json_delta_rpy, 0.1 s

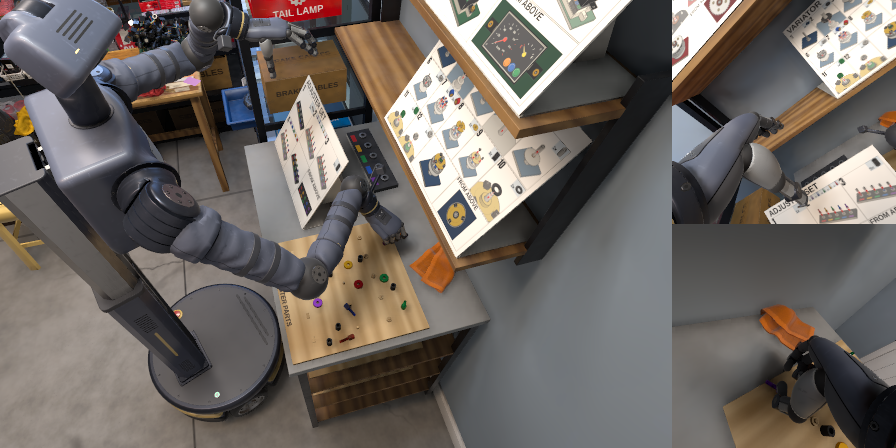R 610 -283 52, 20 7 -98, 30 -95 0, 8, tips 17 30 107, 18 63 108, 7 43 74, -10 40 66, -22 40 59. L 511 45 491, 38 -15 -91, -85 34 -41, 96, tips 15 12 123, 21 -106 124, 4 -106 125, -13 -107 122, -28 -104 102. Base. Camera 74 -769 1082, 33 48 -81, 82 -57 -1

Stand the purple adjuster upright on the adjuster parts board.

{"right": {"position": {"x": 0.4, "y": 0.4, "z": -3.1}, "rotation": {"roll": 0.1, "pitch": -0.6, "yaw": -1.1}}}
